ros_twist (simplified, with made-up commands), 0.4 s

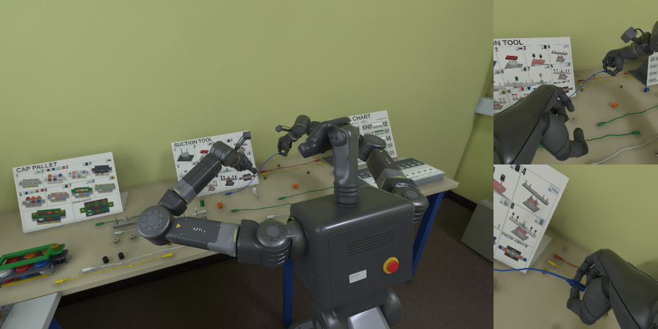R 680 -69 947, 0 19 -98, 100 -1 0, 1, tips 17 35 106, 19 57 108, 6 45 63, -10 42 57, -22 42 51. L 476 144 1015, -1 -64 -77, -100 1 0, 19, tips 17 -23 106, 17 -71 107, 6 -44 74, -10 -40 66, -21 -39 60. Base. Camera -374 396 1496, 86 -22 -46, -28 -96 -6

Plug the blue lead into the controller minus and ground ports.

right_twist: {linear: {x: -0.002, y: -0.001, z: 0.239}, angular: {x: 0.33, y: 0.01, z: 0.00}}
right_gripper: {position: 0.000}
right_thumb: {thumb_x: 0.000, thumb_y: 0.000, thumb_z: 0.000}
right_index: {index_x: 0.000, index_y: 0.000, index_z: 0.000}
right_middle: {middle_x: 0.000, middle_y: 0.000, middle_z: 0.000}
right_ring: {ring_x: 0.000, ring_y: 0.000, ring_z: 0.000}
right_little: {little_x: 0.000, little_y: 0.000, little_z: 0.000}
left_twist: {linear: {x: 0.044, y: -0.038, z: -0.070}, angular: {x: 0.00, y: 0.00, z: 0.00}}
left_gripper: {position: 0.019}
left_thumb: {thumb_x: 0.000, thumb_y: 0.000, thumb_z: 0.000}
left_index: {index_x: 0.000, index_y: 0.000, index_z: 0.000}
left_middle: {middle_x: 0.000, middle_y: 0.000, middle_z: 0.000}
left_ring: {ring_x: 0.000, ring_y: 0.000, ring_z: 0.000}
left_little: {little_x: 0.000, little_y: 0.000, little_z: 0.000}
cmd_vel: {linear: {x: 0.000, y: 0.000}, angular: {z: 0.000}}
